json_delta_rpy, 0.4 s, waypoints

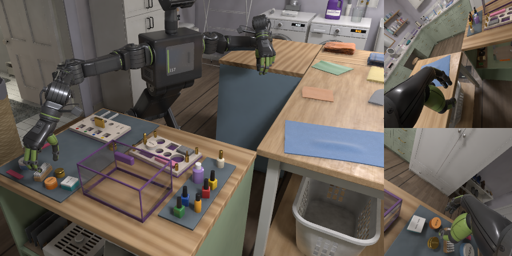R 434 -733 103, 0 0 -100, 41 -91 0, 49, tips 15 15 124, 24 79 125, 6 79 125, -10 40 66, -21 39 59. L 400 248 204, 1 0 -100, -91 42 -1, 32, tips 15 -23 124, 24 -70 125, 7 -70 125, -10 -41 66, -21 -39 60. Base. Camera 1352 -825 698, -70 50 -50, 58 82 1

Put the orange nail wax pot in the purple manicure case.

{"right": {"position": {"x": 1.6, "y": -0.8, "z": -69.4}, "rotation": {"roll": -0.1, "pitch": -0.1, "yaw": -0.1}, "thumb": {"thumb_x": 0.2, "thumb_y": 0.1, "thumb_z": 0.0}, "index": {"index_x": 0.0, "index_y": 0.2, "index_z": 0.0}, "middle": {"middle_x": 0.0, "middle_y": 0.1, "middle_z": 0.0}, "ring": {"ring_x": 0.0, "ring_y": 0.1, "ring_z": 0.1}, "little": {"little_x": 0.2, "little_y": -0.1, "little_z": 0.0}}, "left": {"position": {"x": 0.1, "y": 0.1, "z": 0.0}, "rotation": {"roll": -0.1, "pitch": 0.0, "yaw": 0.0}, "grip": 0.34, "thumb": {"thumb_x": 0.1, "thumb_y": 0.1, "thumb_z": 0.0}, "index": {"index_x": 0.0, "index_y": 0.6, "index_z": 0.0}, "middle": {"middle_x": 0.0, "middle_y": 0.8, "middle_z": 0.0}, "ring": {"ring_x": 0.0, "ring_y": 0.0, "ring_z": -0.4}, "little": {"little_x": 0.2, "little_y": 0.0, "little_z": 0.0}}}
